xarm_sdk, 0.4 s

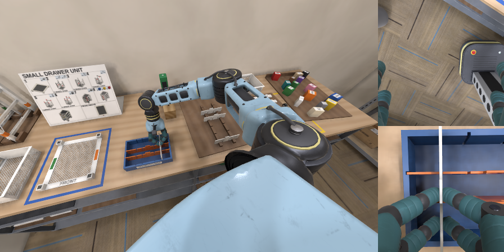R 452 -154 849, -26 14 -96, 48 88 0, 0, tips 19 -6 130, 19 7 130, -19 7 130, -19 -6 131. L 377 427 1142, 0 0 -100, 0 -100 0, 112, tips 19 66 131, 19 -66 131, -19 -66 131, -19 66 131. Base. Head -41 53. Camera 109 -48 1403, 45 -40 -80, -66 -75 0
right.set_servo_cartesian([451.8, -154.0, 849.0, 179.9, -17.2, 151.2])
right.set_gripper_position(0)
right.move_thumb(18.8, -6.3, 130.1)
right.move_index(18.6, 6.7, 130.2)
right.move_middle(-18.6, 6.9, 130.4)
right.move_ring(-18.6, -6.1, 130.7)
left.set_servo_cartesian([377.4, 426.6, 1142.1, 179.9, 0.1, 0.0])
left.set_gripper_position(850)
left.move_thumb(18.6, 66.1, 131.1)
left.move_index(18.6, -66.1, 131.0)
left.move_middle(-18.6, -66.1, 131.0)
left.move_ring(-18.6, 66.1, 131.0)
base.move(0.0, 0.0, 0.0)
head.move(-41.5, 52.8)

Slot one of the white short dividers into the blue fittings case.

right.set_servo_cartesian([449.6, -153.1, 841.5, 179.9, -17.2, 151.3])
right.move_thumb(18.8, 9.4, 121.9)
right.move_index(18.6, -17.0, 115.5)
right.move_middle(-18.6, -17.8, 115.2)
right.move_ring(-18.6, 18.2, 116.0)
left.set_servo_cartesian([377.7, 426.4, 1142.1, 180.0, 0.0, 0.0])
base.move(-0.1, 0.0, 0.0)
head.move(-41.3, 52.7)
